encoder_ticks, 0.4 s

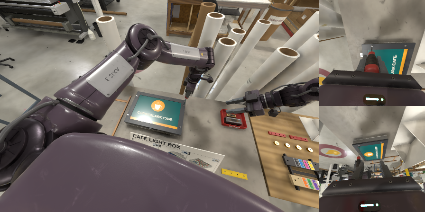R joints 84 58 -89 87 -65 37 32, 517 -187 1175, -6 71 -71, -100 -8 1, 47. L joints 99 -4 -129 53 -62 30 -117, 601 25 1084, 0 0 -100, -100 -4 0, 29. Torso joints 932. Base. Head 23 57. Camera 121 24 1629, 49 21 -84, 39 -92 0
3006,2711,1038,3043,1314,2474,2407,47,3172,2002,583,2646,1343,2386,722,29,932,0,0,2048,2308,2699

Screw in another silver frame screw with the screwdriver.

3006,2713,1039,3047,1314,2473,2408,47,3178,2005,597,2648,1326,2384,759,0,932,0,0,2048,2308,2699
